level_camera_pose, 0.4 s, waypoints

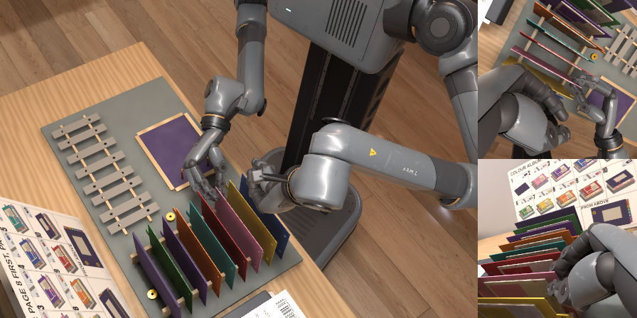R 17 983 572, 41 50 -76, -87 -4 -49, 0, tips 16 41 123, 24 53 125, 6 53 124, -13 49 121. L 86 834 537, -30 36 88, 5 -92 39, 5, tips 17 -36 124, 24 -58 124, 6 -58 124, -14 -58 121. Camera 1091, 5 83 56, 100 -6 0
R504746393541550424413496451000t500500500i500500500m500500500r500500500 L521708384470536588505408539005t500500500i500500500m500500500r500500500

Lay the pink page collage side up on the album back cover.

R504734394541550424413496451000t506530485i498481491m500490494r501493496 Lt501499500i500501500
